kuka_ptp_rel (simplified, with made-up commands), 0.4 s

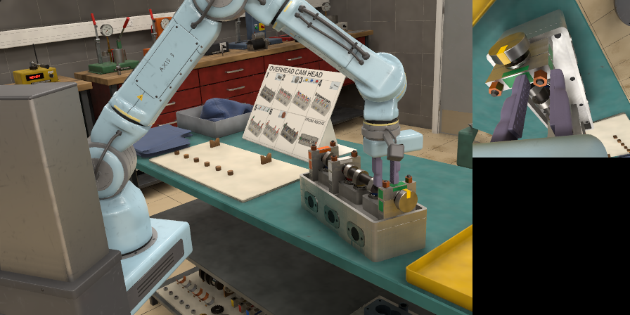R joints 68 36 -7 94 -11 59 -127, 227 -517 168, 0 0 -100, -58 82 0, 23. Torso joints 502. Base. Camera -688 -627 535, 87 39 -32, 38 -92 -9

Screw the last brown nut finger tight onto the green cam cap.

PTP_REL {A1 5.50, A2 0.27, A3 7.70, A4 -0.75, A5 -6.21, A6 0.25, A7 -24.74}
